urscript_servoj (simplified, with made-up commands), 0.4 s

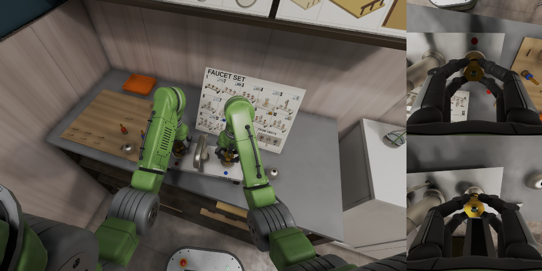R joints -20 5 32 82 75 -164 -168, 489 -52 930, 1 0 -100, -14 -99 0, 12, tips 19 -14 146, 18 14 146, -18 15 146, -18 -16 146. L joints -7 -8 60 59 123 144 33, 509 150 931, 0 0 -100, 12 99 0, 13, tips 19 13 147, 18 -16 146, -18 -16 147, -18 14 146. Torso joints 763. Base. Head 6 55. Camera 107 8 1598, 57 6 -82, 10 -99 0
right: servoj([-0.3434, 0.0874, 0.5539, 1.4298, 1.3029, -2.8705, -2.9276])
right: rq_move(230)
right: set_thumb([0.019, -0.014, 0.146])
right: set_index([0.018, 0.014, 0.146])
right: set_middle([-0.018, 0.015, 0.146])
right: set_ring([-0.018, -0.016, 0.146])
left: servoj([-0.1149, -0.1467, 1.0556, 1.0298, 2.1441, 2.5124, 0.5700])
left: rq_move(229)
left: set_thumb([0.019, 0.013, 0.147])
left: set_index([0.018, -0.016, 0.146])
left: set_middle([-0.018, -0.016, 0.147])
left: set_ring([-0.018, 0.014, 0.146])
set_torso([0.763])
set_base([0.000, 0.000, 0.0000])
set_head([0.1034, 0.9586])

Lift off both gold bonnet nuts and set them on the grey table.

right: servoj([-0.2933, -0.1347, 1.1473, 1.0494, 1.3076, -2.8727, -2.7808])
right: rq_move(254)
right: set_thumb([0.018, 0.000, 0.139])
right: set_index([0.019, -0.009, 0.135])
right: set_middle([-0.017, -0.008, 0.136])
right: set_ring([-0.017, 0.009, 0.135])
left: servoj([-0.1236, -0.0594, 1.1991, 0.8558, 2.0295, 2.6521, 0.4635])
left: rq_move(255)
left: set_thumb([0.018, -0.003, 0.139])
left: set_index([0.018, 0.007, 0.135])
left: set_middle([-0.018, 0.009, 0.135])
left: set_ring([-0.018, -0.010, 0.135])
set_torso([0.767])
set_head([0.1016, 0.9585])
